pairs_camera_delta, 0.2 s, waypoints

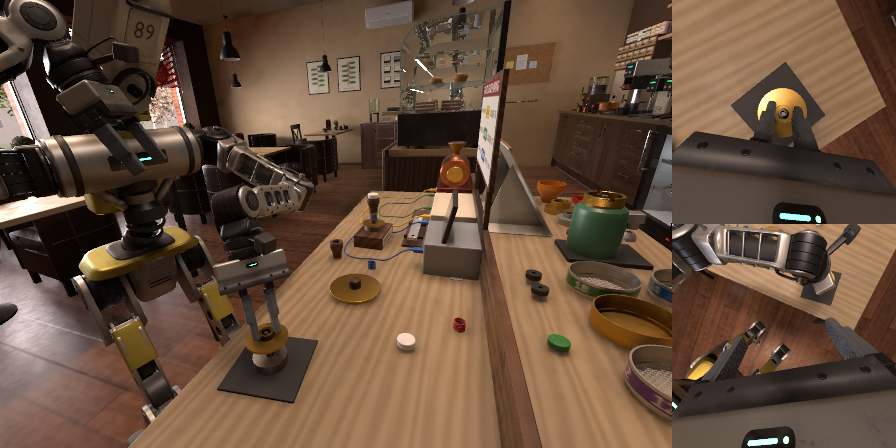R -313 -105 501, 47 78 42, 26 33 -91, 110. L -115 171 494, 25 97 -5, -90 21 -39, 23. Base. Camera 406, -6 -93 -36

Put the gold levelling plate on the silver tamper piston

R: position x=+0 y=+1 z=+0 rotation rx=+0.1 ry=-0.3 rz=-0.2 | L: position x=+0 y=+14 z=+5 rotation rx=+0.2 ry=-0.9 rz=-0.1 grip=-23 | base forward=-1 left=+0 turn_left=+0.0
